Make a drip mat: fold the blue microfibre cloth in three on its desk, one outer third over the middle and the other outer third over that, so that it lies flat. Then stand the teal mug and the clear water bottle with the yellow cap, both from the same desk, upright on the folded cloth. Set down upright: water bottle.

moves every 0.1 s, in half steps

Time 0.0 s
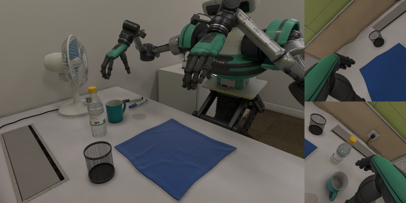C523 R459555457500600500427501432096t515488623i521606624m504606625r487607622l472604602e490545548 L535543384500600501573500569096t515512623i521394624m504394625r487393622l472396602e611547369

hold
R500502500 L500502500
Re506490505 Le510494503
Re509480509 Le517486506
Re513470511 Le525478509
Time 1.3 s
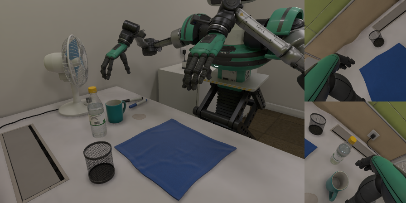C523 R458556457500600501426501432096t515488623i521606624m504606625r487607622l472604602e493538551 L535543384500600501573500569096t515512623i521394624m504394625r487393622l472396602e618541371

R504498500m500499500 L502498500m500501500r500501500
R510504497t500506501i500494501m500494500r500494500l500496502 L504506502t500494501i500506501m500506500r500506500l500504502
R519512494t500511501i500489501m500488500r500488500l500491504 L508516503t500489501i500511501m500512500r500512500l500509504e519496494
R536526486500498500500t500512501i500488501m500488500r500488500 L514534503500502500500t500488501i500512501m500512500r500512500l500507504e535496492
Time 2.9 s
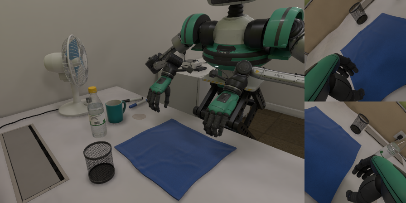C523 R509593439500600500430500429041t515519624i521575625m504575625r488576622l473578609e503563537 L554592391500600500579500562041t515481624i521425625m504425625r488424622l473423610e655550377

R569544473 L529552511
R557536478e519528470 L521540508
R540526484e513518477 L515526506
R521514492 L508512501
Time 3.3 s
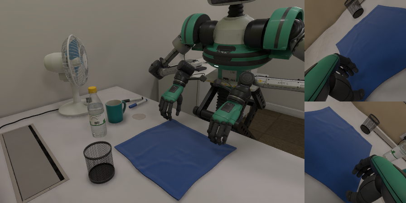C523 R521600434499600500430500429041t515519624i521575625m504575625r488576622l473578609e507570530 L559601393500600500579500561041t515481624i521425625m504425625r488424622l473423610e660549379

L504504500
L500500500
hold
R500502502 L500502500
R502514504 L502512502
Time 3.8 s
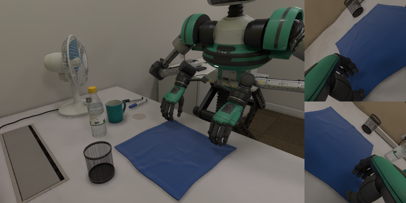C523 R522601434500600500430500429041t515519624i521575625m504575625r488576622l473578609e508570529 L559601393500600500579500561041t515481624i521425625m504425625r488424622l473423610e660549379

R505526507 L502526502
R505532507500500498500 L502532502
R504530504 L502530502
R502520502 L502520502
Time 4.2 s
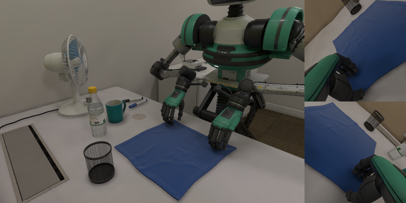C523 R523607435500600500430501428041t515519624i521575625m504575625r488576622l473578609e509571532 L560607393500600500579500561041t515481624i521425625m504425625r488424622l473423610e660551381

R502510500 L502512502
R500504500
hold
hold
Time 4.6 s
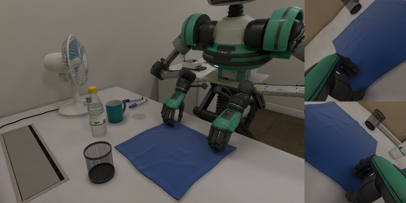C523 R523609435500600500430500428041t515519624i521575625m504575625r488576622l473578609e509571532 L559608393499600499579501561041t515481624i521425625m504425625r488424622l473423610e660551381

R500500500
Lt501500500
R500502500 L502506500m500499501
R500504500
R500504500 Lt501501500
hold
R500502500500500500500 Li501500501
hold
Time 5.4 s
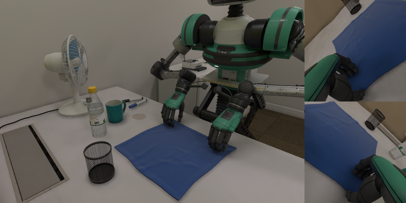C523 R523609435500600500430500428041t515519624i521575625m504575625r488576622l473578609e509571533 L559608393499600499579501561041t515482624i521425626m504425625r488424622l473423610e661551381

Rt500502500i500498500m500498500r500497500l500497500 Lt500498500i500502500m500502500r500503500l500501500
R500504500t500505500i500495500m500496500r500495500l500495500 Lt500495500i500506500m500505500r500505500l500503500
R500506500m500496500r500495500l500495500 Lr500505500l500504500
R500506500t500504500i500495500m500496500r500495500l500495500 Lt500496500i500506500m500505500r500505500
Rt500504500i500495500m500496500r500495500l500495500 Lt500496500i500507499m500505500r500505500l500504500
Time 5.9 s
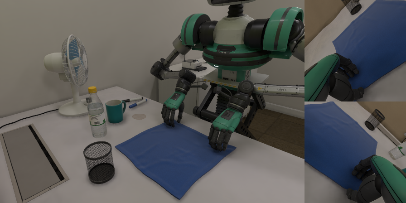C523 R523609435500600499430499428033t515523624i521571625m504571625r488570622l473572609e509571533 L559608393499600499579501561032t515477624i521430626m504430625r488430622l472426610e661551381

R500508500i500495500m500496500r500495500l500495500 Lt500496500r500505500l500504500
Rt500504500i500495500m500496501r500495500l500495500 Lt500496500i500506500m500504500r500505500l500504500
R502506502t500504500i500495500m500497501r500495500l500495500 Lt500496500m500504500r500505500l500505500
Rt500504500i500495500m500496501r500494500l500495500 Lt500496500i500505500m500504500r500505500l500505500
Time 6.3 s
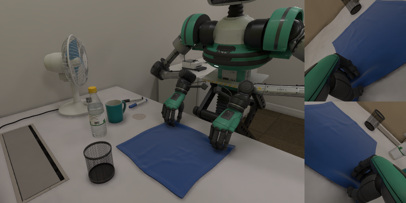C523 R523609435500600499430499428023t515528624i521566625m504566625r488564622l472565609e509571533 L559608393499600499579501561023t515473624i521436626m504436625r488437622l472432610e660551381

R502508502t500504500i500495500m500495500r500494500l500495500 Lt500495500i500506500m500504501r500505500l500506500
Rt500504500i500494500m500495500r500494500l500495500 Lt500495500i500506500m500504501r500505500l500506500
Rt500504500i500494500m500495500r500494500l500495500 Lt500495500i500506500m500504500r500505500l500506500
Rt500504500i500494500m500496500r500494500l500495500 Lt500495500i500506500m500505500r500505500l500506500
